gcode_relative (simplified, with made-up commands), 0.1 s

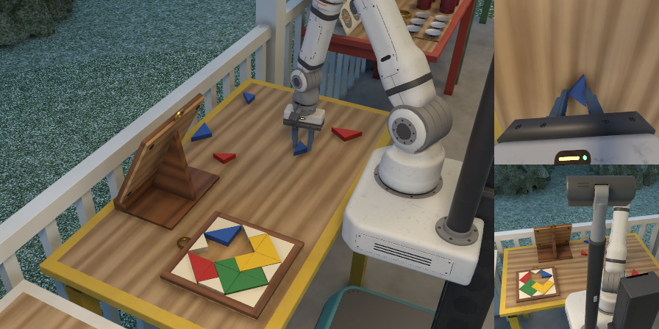R 388 -154 22, 0 0 -100, 100 9 0, 33. Base. Camera -35 1140 960, 34 -73 -60, -91 -42 -1

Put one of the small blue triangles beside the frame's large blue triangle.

G91 G1 X-0.1 Y0.4 Z4.1 A0.0 B0.0 C0.0 S29.1
